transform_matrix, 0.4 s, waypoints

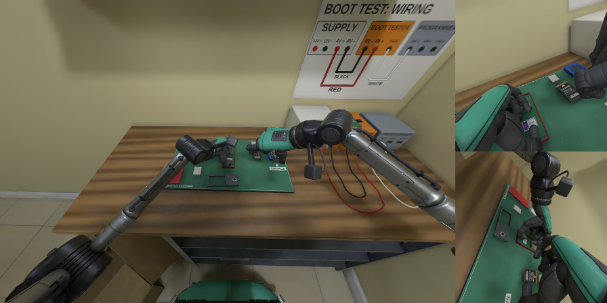R 489 -120 85, 28 -3 -96, 36 93 7, 29, tips 16 16 107, 16 77 108, 6 43 74, -9 40 66, -21 39 60. L 545 -12 21, 5 -42 -91, -99 8 -9, 14, tips 17 -25 107, 17 -65 108, 6 -43 72, -10 -41 64, -22 -39 58. Base. Head 0 36. Camera 162 0 454, 70 0 -72, 0 -100 0
right matrix: -0.892 0.357 0.277 0.489 0.363 0.931 -0.032 -0.120 -0.270 0.073 -0.960 0.085; gripper: 0.029; thumb: 0.016 0.016 0.107; index: 0.016 0.077 0.108; middle: 0.006 0.043 0.074; ring: -0.009 0.040 0.066; little: -0.021 0.039 0.060
left matrix: -0.111 -0.993 0.049 0.545 -0.903 0.080 -0.422 -0.012 0.415 -0.092 -0.905 0.021; gripper: 0.014; thumb: 0.017 -0.025 0.107; index: 0.017 -0.065 0.108; middle: 0.006 -0.043 0.072; ring: -0.010 -0.041 0.064; little: -0.022 -0.039 0.058
base: 0.000 0.000 0.000
head: 0.000 0.627

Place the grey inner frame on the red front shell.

right matrix: -0.730 0.656 0.194 0.479 0.660 0.750 -0.053 -0.083 -0.181 0.089 -0.979 0.076; index: 0.016 0.078 0.108; ring: -0.010 0.040 0.066; little: -0.021 0.040 0.059
left matrix: -0.428 -0.902 0.058 0.541 -0.867 0.392 -0.309 0.018 0.256 -0.182 -0.949 0.061; gripper: 0.011; thumb: 0.018 -0.028 0.107; middle: 0.006 -0.043 0.074; ring: -0.010 -0.041 0.065; little: -0.021 -0.039 0.059
